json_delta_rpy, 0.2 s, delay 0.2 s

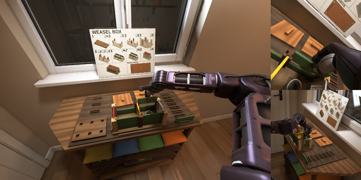R 533 -182 141, -1 4 -100, 99 -11 -2, 3, tips 13 32 105, 20 46 106, 6 48 106, -8 35 50, -18 34 45. Base. Head -12 36. Camera 136 -21 510, 79 -17 -59, -21 -98 0

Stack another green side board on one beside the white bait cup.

{"arm": {"position": {"x": -0.7, "y": 0.1, "z": -1.0}, "rotation": {"roll": -0.6, "pitch": -0.2, "yaw": 0.4}, "thumb": {"thumb_x": -1.1, "thumb_y": -7.2, "thumb_z": 2.0}, "index": {"index_x": 1.0, "index_y": 4.9, "index_z": 1.9}, "middle": {"middle_x": 0.8, "middle_y": 3.0, "middle_z": 1.0}}}
